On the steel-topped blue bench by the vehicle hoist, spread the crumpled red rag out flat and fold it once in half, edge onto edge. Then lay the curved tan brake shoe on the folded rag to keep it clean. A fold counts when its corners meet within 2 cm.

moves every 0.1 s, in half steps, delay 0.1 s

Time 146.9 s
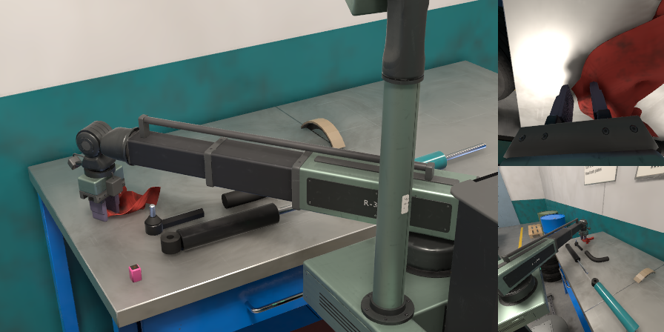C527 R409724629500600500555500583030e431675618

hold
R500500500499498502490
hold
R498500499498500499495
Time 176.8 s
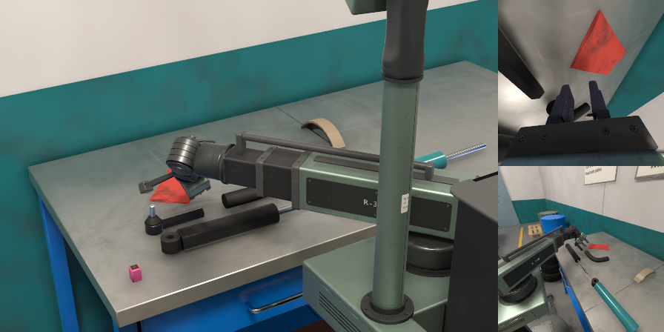C527 R459710636500574567450442564028e482674593

R500448500e500456496
R500442500e500456496
R500448500e499456497
R500452500e500456500
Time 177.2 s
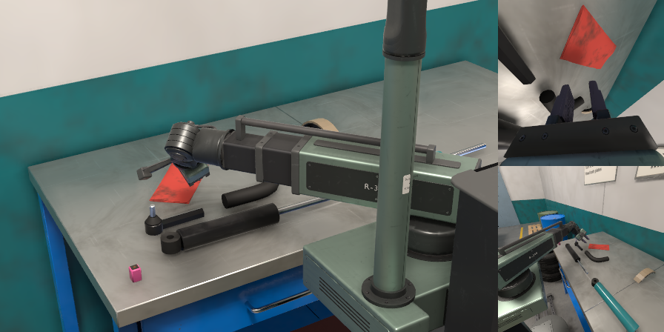C527 R459701636500573568450441563028e482665592

R500460500e499458504
R500476500e499474504
R500494500
hold
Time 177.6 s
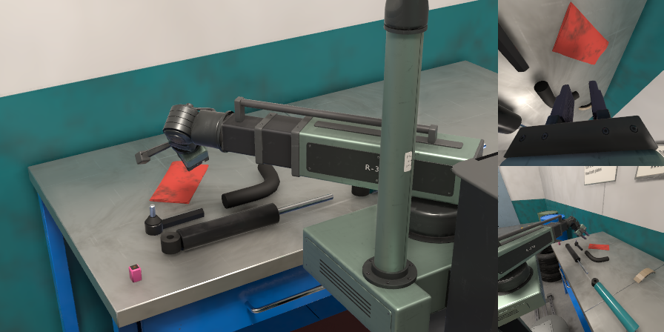C527 R459692636500575567450442564028e482656593

hold
hold
R536510538491516511540
R573518575484530524540
